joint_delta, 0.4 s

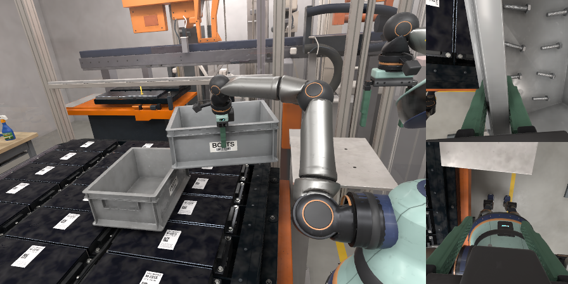R joints 143 -4 -82 61 -41 115 -100, 281 53 261, 0 0 -100, 0 -100 0, 80. L joints 139 -5 102 84 55 83 29, 399 515 137, 27 6 -96, 93 24 28, 23. Torso joints 447. Camera -459 314 524, 88 25 -40, 24 -97 -7

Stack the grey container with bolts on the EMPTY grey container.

R500505501509501497504500 L482548442476512472612477
